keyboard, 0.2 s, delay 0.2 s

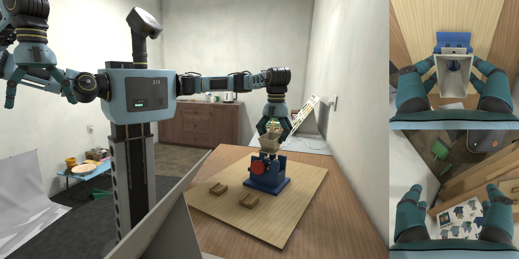R -380 60 555, 0 100 0, 79 0 61, 112, tips 19 -66 131, 19 66 131, -19 66 131, -19 -66 131. L 293 228 796, 1 100 0, 78 -1 -63, 49, tips 18 32 131, 19 -33 131, -19 -34 131, -19 31 131. Base. Camera 416, 0 24 97, 100 0 0

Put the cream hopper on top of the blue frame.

L> x15
